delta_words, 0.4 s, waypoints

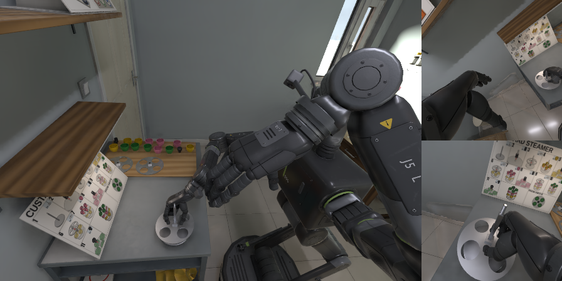R -83 720 461, -1 92 -40, -100 -1 0, 22, tips 15 22 124, 16 72 126, 6 44 73, -10 41 66, -22 39 59. L 81 255 237, 0 100 0, 99 0 16, 96, tips 15 12 123, 21 -106 124, 4 -106 125, -13 -107 122, -28 -104 102. Base. Camera 783, 5 56 83, 100 -9 0

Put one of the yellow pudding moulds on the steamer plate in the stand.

R right 1 up 29 away 45 tipaway 2 ccw 4 tipleft 2 close 1t500500500i500500500m500499501r500500500l500500500 L near 1 tipaway 0
